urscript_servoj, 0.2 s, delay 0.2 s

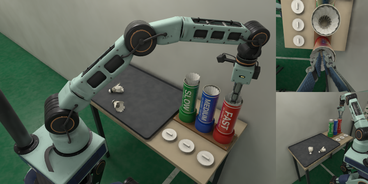R joints 36 48 -20 54 15 80 28, 479 -452 244, 0 0 -100, 99 17 0, 8. Torso joints 280. Camera -214 -517 845, 60 46 -66, 56 -82 -6
servoj([0.6328, 0.8395, -0.3409, 0.9361, 0.2567, 1.3989, 0.4921])
rq_move(240)
set_torso([0.280])

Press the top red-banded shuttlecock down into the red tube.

servoj([0.6314, 0.8420, -0.3400, 0.9496, 0.2573, 1.3828, 0.4904])
rq_move(238)
